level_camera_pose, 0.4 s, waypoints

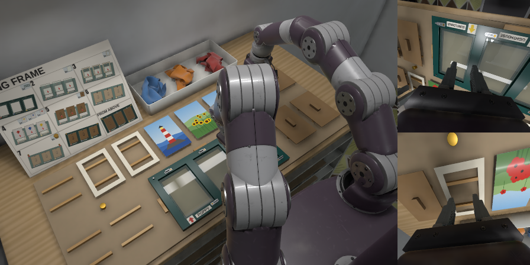R 186 791 879, -8 99 11, -81 0 -58, 42. L 116 768 562, 27 94 19, -77 33 -55, 34. Base. Camera 849, -1 78 63, 100 2 0
R546698470492599511419500442042 L529692390527594519423533445034 B500500500

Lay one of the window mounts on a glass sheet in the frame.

R546704470492599510419500442047 L509692389521596518422528444034
